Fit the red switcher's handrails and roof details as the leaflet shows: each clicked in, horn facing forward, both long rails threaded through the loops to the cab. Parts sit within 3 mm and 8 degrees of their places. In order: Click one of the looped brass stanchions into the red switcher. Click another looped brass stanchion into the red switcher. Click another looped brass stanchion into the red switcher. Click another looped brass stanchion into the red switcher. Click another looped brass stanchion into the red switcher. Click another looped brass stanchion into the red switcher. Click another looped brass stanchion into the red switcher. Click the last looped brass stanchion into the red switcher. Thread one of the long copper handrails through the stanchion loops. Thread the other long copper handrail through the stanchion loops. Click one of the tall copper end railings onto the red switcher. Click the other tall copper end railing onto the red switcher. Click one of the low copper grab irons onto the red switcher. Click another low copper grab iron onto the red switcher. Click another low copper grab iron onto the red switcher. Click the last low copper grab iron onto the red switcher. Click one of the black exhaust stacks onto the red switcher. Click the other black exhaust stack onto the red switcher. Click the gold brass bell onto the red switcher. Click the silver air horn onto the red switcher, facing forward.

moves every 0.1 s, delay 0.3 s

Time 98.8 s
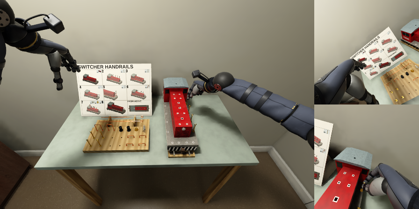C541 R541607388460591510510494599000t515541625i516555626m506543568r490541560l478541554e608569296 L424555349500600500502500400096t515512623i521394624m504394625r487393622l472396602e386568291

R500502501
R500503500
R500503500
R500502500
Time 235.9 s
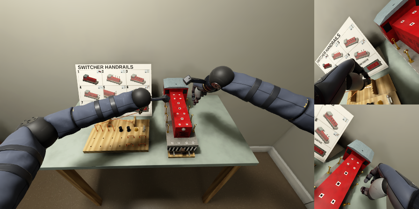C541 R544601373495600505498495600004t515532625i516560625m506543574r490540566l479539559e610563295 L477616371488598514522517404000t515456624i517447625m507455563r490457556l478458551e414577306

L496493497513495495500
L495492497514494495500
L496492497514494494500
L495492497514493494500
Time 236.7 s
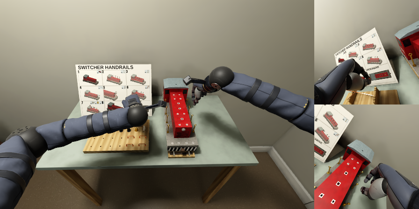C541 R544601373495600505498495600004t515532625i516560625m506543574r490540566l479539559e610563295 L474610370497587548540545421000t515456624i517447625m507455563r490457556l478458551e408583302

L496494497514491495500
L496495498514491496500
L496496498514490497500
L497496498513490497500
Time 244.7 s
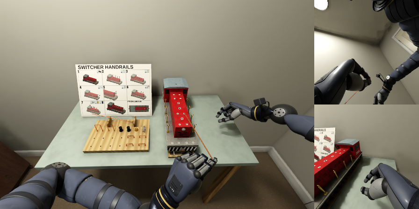C541 R574616358436577503498494600004t515532625i516560625m506543574r490540566l479539559e632568258 L537590291585508551499599485000t515458625i517447626m507455567r490459559l479460554e420610289

L503514493499503500500e502501500
L502516493499502500500
L502515494499502500500
L502515494498502500500
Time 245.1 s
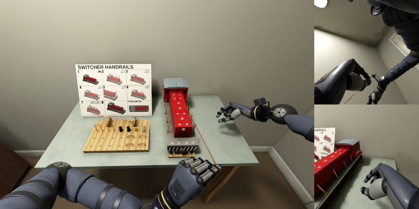C541 R574616358436577503498494600004t515532625i516560625m506543574r490540566l479539559e632568258 L539595288589509546498599484000t515458625i517447626m507455567r490459559l479460554e421611289

L501512495
L500507497
hold
hold
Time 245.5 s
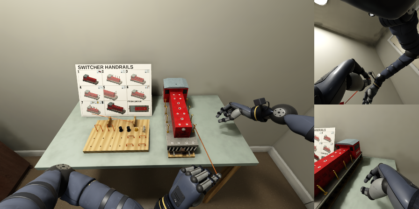C541 R574616358436577503498494600004t515532625i516560625m506543574r490540566l479539559e632568258 L540601285590510543498598482000t515458625i517447626m507455567r490459559l479460554e421613287

hold
hold
L500500500
L500501501
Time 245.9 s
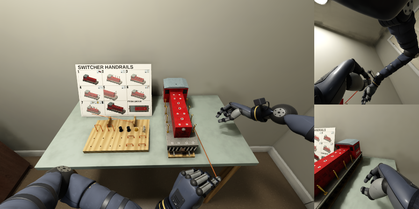C541 R574616358436577503498494600004t515532625i516560625m506543574r490540566l479539559e632568258 L540602284590510543498598482000t515458624i517447626m507455567r490459559l479460554e421613287

L500501502500501500500
hold
L500501502500502500500
L500501502
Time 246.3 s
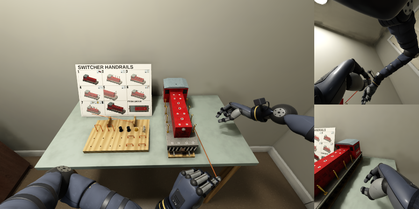C541 R574616358436577503498494600004t515532625i516560625m506543574r490540566l479539559e632568258 L540603285590510543498598482000t515458624i517447626m507455567r490459559l479460554e421613287

L500501502500502500500
L500501502
L500501502500502500500
L499501502
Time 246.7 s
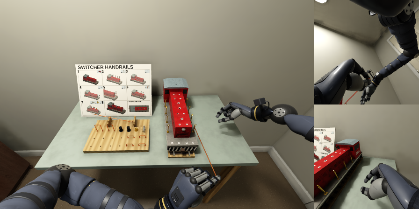C541 R574616358436577503498494600004t515532625i516560625m506543574r490540566l479539559e632568258 L540603286591510541498598482000t515458624i517447626m507455567r490459559l479460554e421612288

L499501501500501500500
L500501501
hold
hold
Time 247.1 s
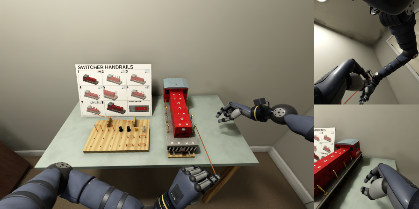C541 R574616358436577503498494600004t515532625i516560625m506543574r490540566l479539559e632568258 L540603286592510538497598482000t515458624i517447626m507455567r490459559l479460554e420611289

hold
hold
hold
L500499499
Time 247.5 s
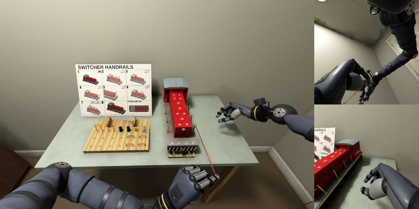C541 R574616358436577503498494600004t515532625i516560625m506543574r490540566l479539559e632568258 L540604287592510538497598482000t515457624i517447626m507455567r490459559l479460554e420611289

L500498499
hold
hold
L499499501
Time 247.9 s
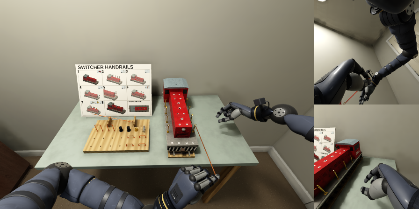C541 R574616358436577503498494600004t515532625i516560625m506543574r490540566l479539559e632568258 L540603286592510538497598482000t515457624i517447626m507455567r490459559l479460554e420611289

hold
L500500502
L500501503
L500501504
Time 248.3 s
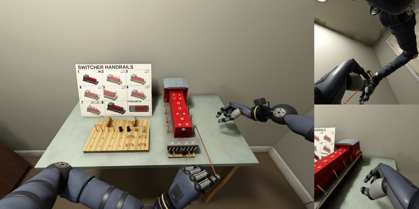C541 R574616358436577503498494600004t515532625i516560625m506543574r490540566l479539559e632568258 L540603287592510538497598482000t515457624i517447626m507455567r490459559l479460554e420611289

L500500504
L500500504
L499501505
L499501504
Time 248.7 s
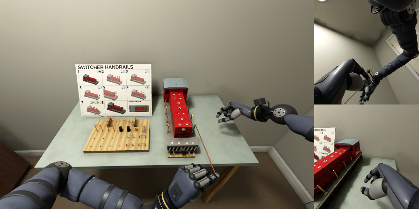C541 R574616358436577503498494600004t515532625i516560625m506543574r490540566l479539559e632568258 L540603288592510538497598482000t515457624i517447626m507455567r490459559l479460554e420610290

L500500502
hold
hold
hold
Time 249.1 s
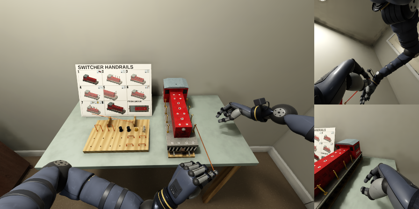C541 R574616358436577503498494600004t515532625i516560625m506543574r490540566l479539559e632568258 L540604290592510538497598482000t515457624i517447626m507455567r490459559l479460554e420609290

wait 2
L499500502500501503500
L499501504499501505500
L499501505499501507500e495490507
L499502506500501508500
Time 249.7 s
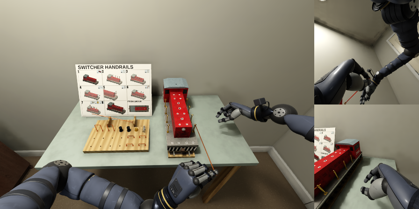C541 R574616358436577503498494600004t515532625i516560625m506543574r490540566l479539559e632568258 L540604290592511538495598482000t515457624i517447626m507455567r490459559l479460554e419609291

L500502506501501509500
L500501505501502509500
L500501504501502510500
L500502504501501511500
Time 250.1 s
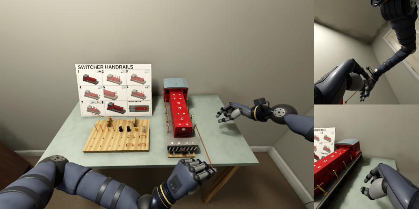C541 R574616358436577503498494600004t515532625i516560625m506543574r490540566l479539559e632568258 L540605292591521536486597481000t515457624i517447626m507455567r490459559l479460554e417604293

L501502504501501512500
L501501504501501513500e498481511
L501501503502501513500e500478514
L501501503502501513500e502476514
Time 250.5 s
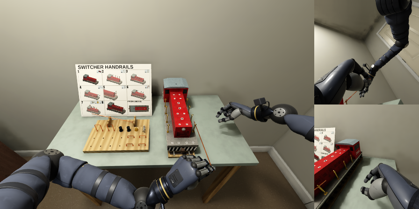C541 R574615358436577503498494600004t515532625i516560625m506543574r490540566l479539559e632568258 L540606294587534535470594483000t515457624i517447626m507455567r490459559l479460554e414599296

L501501503501501514500e504474515
L501501502501501515500e507470517
L501502502501501515500e510467518
L501501503501501515500t501495499i501506498m500501501r500500501e513463517
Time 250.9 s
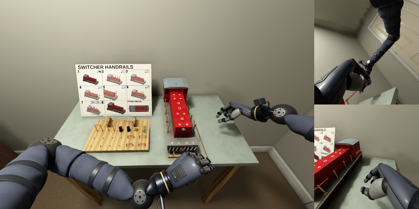C541 R574616358436577503498494600004t515532625i516560625m506543574r490540566l479539559e632568258 L540607296580549535452587486000t515457624i517447626m507455567r490459559l479460554e415589302

L502500503501500515500t501494498i501507497r500499500e515461516
L502500503501500515500t501492498i501508497m500500499r500499499l500500499e518459514
L502501503501500515500t501493498i501506498e520458512
L502501503501500515500i501505498m500500499e521457510
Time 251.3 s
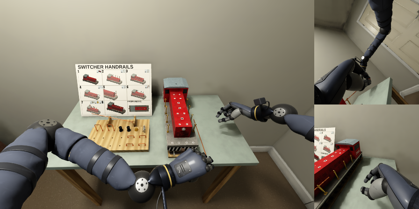C541 R574615358436577503498494600004t515532625i516560625m506543574r490540566l479539559e632568258 L540608297565567535432573488000t515458625i517448626m507456567r490459560l479460554e420574309

Re500498501 L501501502501500515500i501506498e523458507
L502501502501500515500t500495498e524457504
L502500502501500515500t500494498e525457501
L502501502501500514500t500495499i501506498e525460498
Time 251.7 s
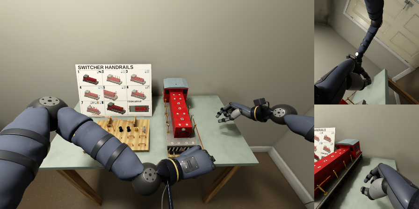C541 R574615358436577503498494600004t515532625i516560625m506543574r490540566l479539559e632568258 L541609298551578536419558489000t515457625i517447626m507456566r490458559l479460553e429556314

L502501502501500513500t501494498i501507497
L502501502501500513500i501506498
L502500502501499513500t501495498i501505498l500500501
L502500502501499512500m500500501r500501501e520474492
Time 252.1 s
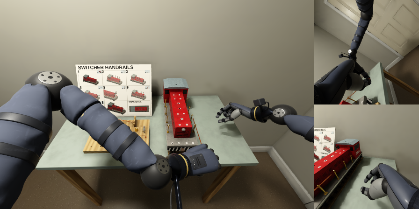C541 R574616358436577503498494600004t515532625i516560625m506543574r490540566l479539559e632568258 L541611299534586537409540490000t515458625i517448626m507456566r490458559l479460553e440540313

L502500502500500511500e514484494
L501500502500500510500t500495499e511490496
L501500501501500509500e511491496
L502500501501499508500e512491495
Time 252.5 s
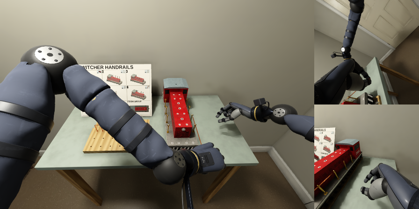C541 R574616358436577503498494600004t515532625i516560625m506543574r490540566l479539559e632568259 L541611300517591539403523490000t515458625i517448625m507456567r490459559l478460554e448529310

L502500501500499507500e510493496
L501500501500500506500e507495497
L500500500
hold
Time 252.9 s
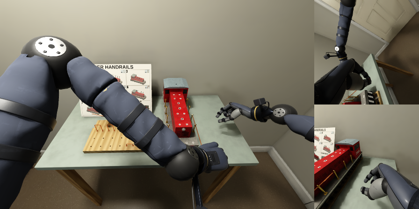C541 R574616358436577503498494600004t515532625i516560625m506543574r490540566l479539559e633568258 L541611301505592539401510489000t515457625i517447625m507456567r490459560l478460554e453525308

hold
hold
hold
L500500501e498504502
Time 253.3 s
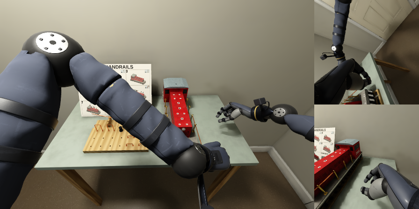C541 R574616358436577503498494600004t515532625i516560625m506543574r490540566l479539559e633568258 L541611301501592539401506489000t515457625i517447625m507456567r490459560l478460554e454524308

L500500502e496507504
R500500500 L500500503e495509504
L500500503e495509504
L500500503e495509504
L500499505e494508503
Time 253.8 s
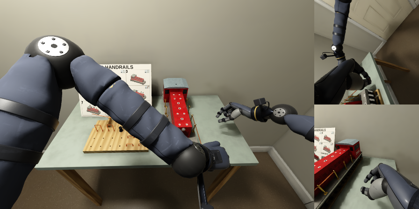C541 R574616358436577503498494600004t515532625i516560625m506543574r490540566l479539559e632568258 L541611302501592539401506489000t515457625i517447625m507456567r490459560l478460554e453527309

L499500507e493509503
L499500510e492510504
L500500512e491513505
L499500514e489515505
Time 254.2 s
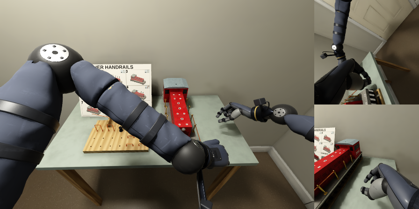C541 R574616358436577503498494600004t515532625i516560625m506543574r490540566l479539559e632568258 L541611304501592539401506489000t515457625i517447625m507456567r490459560l478460554e450531310

L499500515e491510503
L499500515
L500500513
L500499511
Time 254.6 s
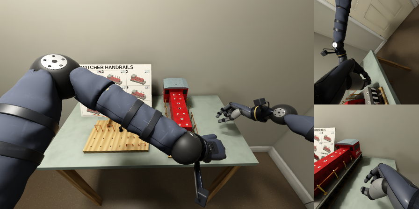C541 R574616358436577503498494600004t515532625i516560625m506543574r490540566l479539559e633568258 L541612310501592539401506489000t515457625i517447625m507456567r490459560l478460554e446536312

L500499509
L500499508
L499500506
L499500504
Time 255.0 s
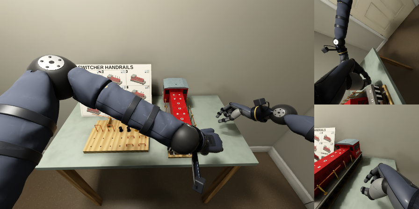C541 R574616358436577503498494600004t515532625i516560625m506543574r490540566l479539559e632568258 L541611315501592539401506489000t515457625i517447625m507456567r490459560l478460554e445536312

L500500505
L500499506
L500499508
L499500510
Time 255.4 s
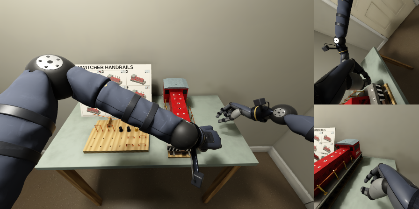C541 R574616358436577503498494600004t515532625i516560625m506543574r490540566l479539559e632568258 L541611317501592539401506489000t515457625i517447625m507456567r490459560l478460554e444536312

L499500512
L500500514
L500500515
L499499515t500494498i500504499m500500501
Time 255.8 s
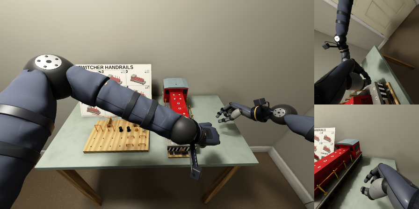C541 R574616358436577503498494600004t515532625i516560625m506543574r490540566l479539559e632568258 L541611321501592539401506489000t515457625i517447625m507456567r490459560l478460554e443535312

L499499513e501495498
L500499511
L501499508
L500500506
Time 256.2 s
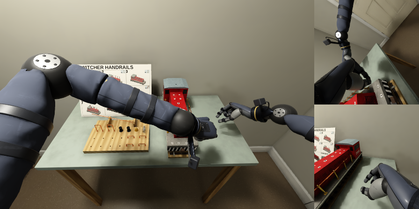C541 R574616358436577503498494600004t515532625i516560625m506543574r490540566l479539559e633568258 L541611328501592539401506489000t515457625i516447626m507456568r490459560l478460554e443534312

L500501503
L499500502
hold
L500500501
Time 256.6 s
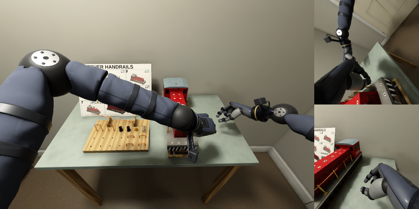C541 R574615358436577503498494600004t515532625i516560625m506543574r490540566l479539559e633568258 L541611330501592539401506489000t515457625i516447626m507456568r490459560l478460554e443533312

hold
hold
L500500501499500500500
L500500502498500500500
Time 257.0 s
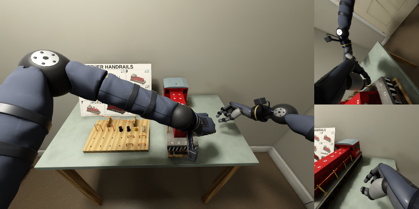C541 R574615358436577503498494600004t515532625i516560625m506543574r490540566l479539559e633568258 L541611331501592539401506489000t515457625i516447626m507456568r490459560l478460554e443533312

L500500503498500500500
L500500504
L500500504
L500500504500500501500
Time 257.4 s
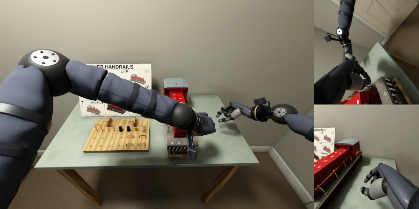C541 R574615358436577503498494600004t515532625i516560625m506543574r490540566l479539559e633568258 L541611332501593537401506489000t515457625i516447626m507456568r490459560l478460554e444533311

L500500504500500503500
L500499504500500505500i501506498
L502500503500500507500t501495498i501505498m500500499
L502500504500500508500e515495497
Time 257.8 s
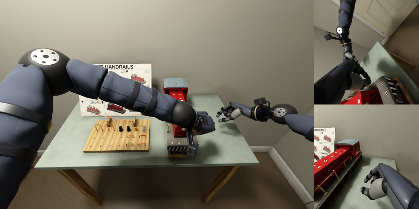C541 R574615358436577503498494600004t515532625i516560625m506543574r490540566l479539559e633568258 L541610333499593537401503489000t515457625i516447626m507456568r490459560l478460554e445531311

L502500503500500510500e514501499
L502500503500500512500e515507501
L503501503500500514500e517510501
L503500504500500514500e519512501
